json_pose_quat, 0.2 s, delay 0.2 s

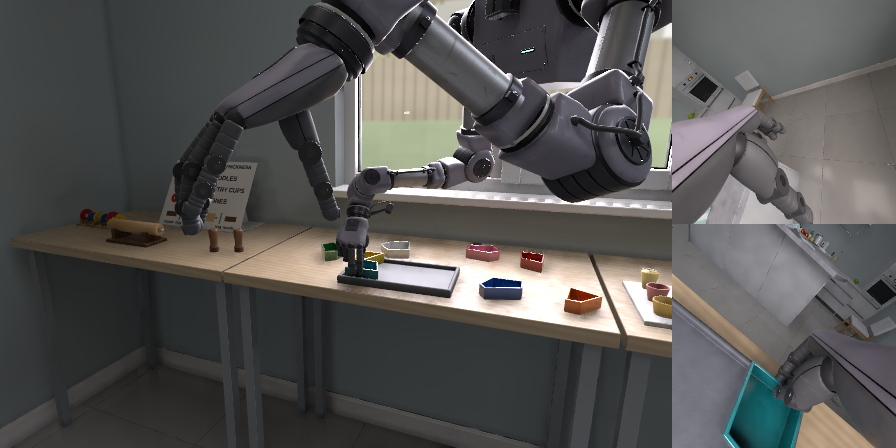R 314 -258 42, -3 -4 -100, 50 86 -5, 0, tips 15 40 124, 21 54 125, 5 53 125, -12 43 56, -28 40 51. L 593 425 352, 0 0 -100, -100 0 0, 96, tips 15 12 123, 26 -105 124, 5 -106 125, -16 -106 122, -40 -102 103. Base. Camera 614 804 429, -21 -95 -23, -98 22 -1
{"right": {"position": [0.314, -0.258, 0.042], "rotation": [0.009, -0.260, -0.965, 0.024], "gripper": 0.000, "thumb": [0.015, 0.040, 0.124], "index": [0.021, 0.054, 0.125], "middle": [0.005, 0.053, 0.125], "ring": [-0.012, 0.043, 0.056], "little": [-0.028, 0.040, 0.051]}, "left": {"position": [0.593, 0.425, 0.352], "rotation": [0.000, -0.707, 0.707, 0.000], "gripper": 0.096, "thumb": [0.015, 0.012, 0.123], "index": [0.026, -0.105, 0.124], "middle": [0.005, -0.106, 0.125], "ring": [-0.016, -0.106, 0.122], "little": [-0.040, -0.102, 0.103]}, "base": [0.000, 0.000, 0.000]}

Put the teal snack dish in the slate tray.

{"right": {"position": [0.317, -0.260, 0.041], "rotation": [0.012, -0.265, -0.964, 0.029], "thumb": [0.018, 0.066, 0.112], "index": [0.020, 0.039, 0.119], "middle": [0.005, 0.043, 0.120], "little": [-0.028, 0.041, 0.051]}}
